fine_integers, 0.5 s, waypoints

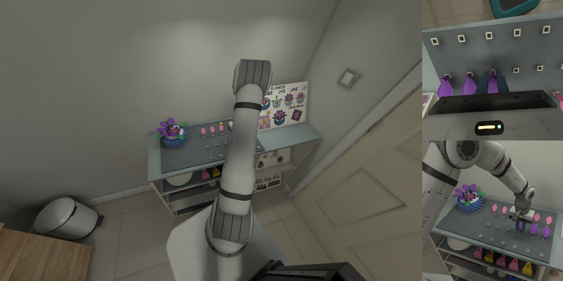R 456 -358 65, -5 2 -100, 28 96 1, 18. Camera -8 109 724, 58 -35 -73, -51 -86 0
45564,-35802,6471,-4386,-30600,-205,1776

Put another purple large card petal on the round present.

45844,-35971,5004,-4370,-30566,-80,0
